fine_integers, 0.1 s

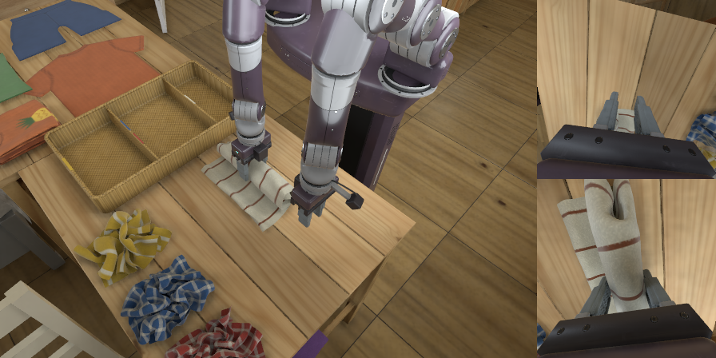R 341 -27 54, 0 0 -100, -100 2 0, 55. L 370 205 116, 1 0 -100, 100 0 1, 30. Base. Camera 743 462 831, -42 -44 -79, -72 69 -1
34052,-2701,5379,-22002,22365,10,5527,36951,20525,11620,22170,22163,8,3010,0,0,0

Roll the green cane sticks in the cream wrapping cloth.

31947,-2720,3937,-22047,22389,-22,4902,36962,20530,11620,22167,22162,9,3010,17,0,0
